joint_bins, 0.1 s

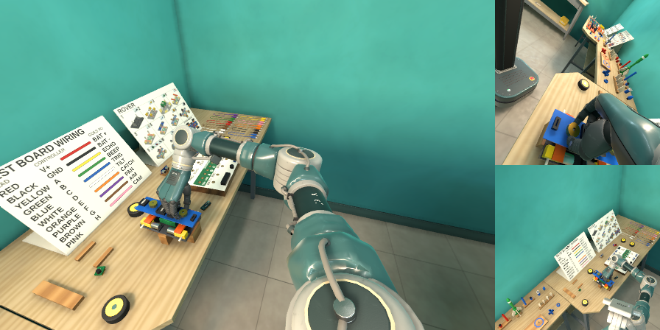R joints 67 58 -67 71 114 -90 -90, 528 -309 875, 0 0 -100, -19 98 0, 11, tips 15 28 124, 16 63 125, 7 44 73, -10 40 65, -21 39 58. Torso joints 646. Base. Head -53 37. Camera 106 -75 1382, 48 -64 -60, -80 -60 0

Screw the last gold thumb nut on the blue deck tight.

128 128 128 128 128 128 128 0 128 128 128 128 128 128 128 128 127 128 128 127 128 128 127 128 128 128 128 128 128
